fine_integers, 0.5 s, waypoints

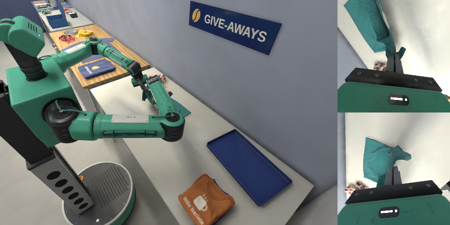R 605 -140 208, 28 0 -96, -83 -51 -24, 2. L 600 85 206, 29 2 -96, -84 49 -24, 2. Base. Camera 112 -840 950, 44 58 -69, 79 -61 0
60475,-13989,20789,-25855,14806,-3758,243,59959,8471,20628,-14575,24805,-1900,243,0,0,0

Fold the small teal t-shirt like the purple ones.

54487,-13898,16622,-25075,14801,-4795,458,54068,8410,16525,-14395,23980,-2617,0,-7,6,-1
